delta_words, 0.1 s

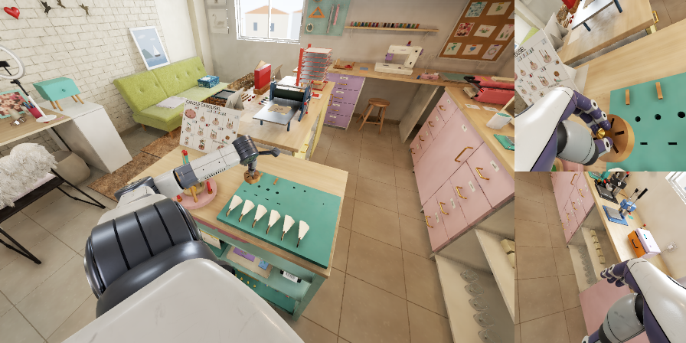R 446 298 104, 0 100 0, 93 0 38, 96, tips 15 -12 123, 21 106 124, 4 106 125, -13 107 122, -28 104 102. L -23 537 595, 1 100 2, 1 2 -100, 7, tips 16 -35 124, 24 -57 124, 6 -58 126, -10 -42 56, -22 -41 51. Head 51 42. Camera 721, 0 67 74, 100 0 0

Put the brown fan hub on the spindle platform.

R right 0 tipaway 0 L left 58 up 32 away 14 ccw 2 close 7t499487496i499503499m500509496r500499499l500500500
